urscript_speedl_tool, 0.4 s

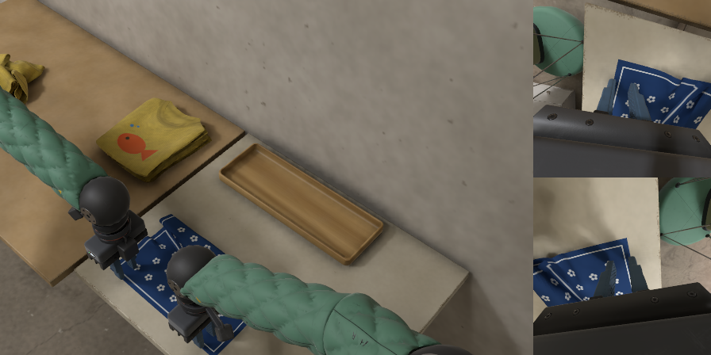R -128 1132 619, 1 100 0, -67 1 -75, 22. L -296 1133 770, 1 100 0, 67 0 75, 22. Camera 1156, -1 75 67, 100 1 0

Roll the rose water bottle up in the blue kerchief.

speedl(in_tool([0.001, 0.005, 0.035, -0.01, -0.01, 0.00]), a=5) # right
rq_move(205) # right
speedl(in_tool([0.001, -0.005, 0.035, 0.02, -0.01, 0.00]), a=5) # left
rq_move(205) # left
